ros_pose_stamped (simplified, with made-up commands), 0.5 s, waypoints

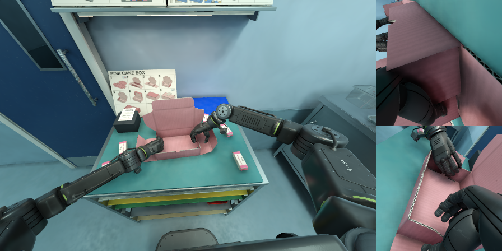R 509 -100 938, -16 4 -99, 23 97 0, 43, tips 12 12 104, 18 67 105, 3 67 105, -10 69 102, -24 72 91. L 545 120 899, 85 10 -51, -11 99 1, 0, tips 7 -33 103, 17 -42 104, 5 -43 105, -11 -43 101, -23 -42 91. Base. Head -5 46. Camera 130 -9 1453, 69 -6 -72, -9 -100 0
right_pose: {position: {x: 0.5092, y: -0.1002, z: 0.9381}, orientation: {x: -0.113, y: -0.990, z: -0.011, w: 0.084}}
right_gripper: {position: 0.0429}
right_thumb: {thumb_x: 0.0122, thumb_y: 0.0117, thumb_z: 0.1040}
right_index: {index_x: 0.0178, index_y: 0.0671, index_z: 0.1050}
right_middle: {middle_x: 0.0032, middle_y: 0.0673, middle_z: 0.1051}
right_ring: {ring_x: -0.0104, ring_y: 0.0687, ring_z: 0.1019}
right_little: {little_x: -0.0240, little_y: 0.0723, little_z: 0.0908}
left_pose: {position: {x: 0.5449, y: 0.1201, z: 0.8992}, orientation: {x: -0.045, y: 0.868, z: 0.030, w: 0.493}}
left_gripper: {position: 0.0000}
left_thumb: {thumb_x: 0.0075, thumb_y: -0.0329, thumb_z: 0.1033}
left_index: {index_x: 0.0174, index_y: -0.0421, index_z: 0.1042}
left_middle: {middle_x: 0.0054, middle_y: -0.0427, middle_z: 0.1055}
left_ring: {ring_x: -0.0108, ring_y: -0.0433, ring_z: 0.1011}
left_little: {little_x: -0.0230, little_y: -0.0422, little_z: 0.0909}
base: {forward: 0.0000, left: 0.0000, turn_left: 0.000}
head: {pan: -0.089, tilt: 0.804}

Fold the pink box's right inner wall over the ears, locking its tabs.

right_pose: {position: {x: 0.5197, y: -0.1562, z: 0.9820}, orientation: {x: -0.087, y: -0.965, z: -0.248, w: -0.008}}
right_gripper: {position: 0.0773}
right_thumb: {thumb_x: 0.0126, thumb_y: -0.0081, thumb_z: 0.1041}
right_index: {index_x: 0.0179, index_y: 0.0839, index_z: 0.1061}
right_middle: {middle_x: 0.0032, middle_y: 0.0868, middle_z: 0.1051}
right_ring: {ring_x: -0.0104, ring_y: 0.0864, ring_z: 0.1022}
right_little: {little_x: -0.0231, little_y: 0.0839, little_z: 0.0876}
left_pose: {position: {x: 0.5480, y: 0.1211, z: 0.8911}, orientation: {x: -0.042, y: 0.851, z: 0.027, w: 0.524}}
left_thumb: {thumb_x: 0.0184, thumb_y: -0.0705, thumb_z: 0.0794}
left_index: {index_x: 0.0160, index_y: -0.0241, index_z: 0.0941}
left_middle: {middle_x: 0.0040, middle_y: -0.0308, middle_z: 0.0986}
left_ring: {ring_x: -0.0101, ring_y: -0.0395, ring_z: 0.0996}
left_little: {little_x: -0.0229, little_y: -0.0421, little_z: 0.0909}
head: {pan: -0.092, tilt: 0.803}
